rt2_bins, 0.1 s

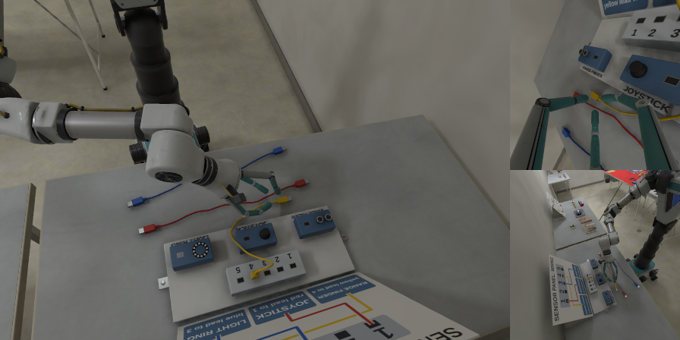R 575 157 851, 15 70 -70, -15 -68 -72, 30, tips 0 -21 199, 18 11 200, -18 11 199. Camera 850 -62 1503, -46 28 -84, 39 92 9

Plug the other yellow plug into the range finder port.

0 129 136 121 122 130 125 211 128 128 128 128 128 128 128 128 128
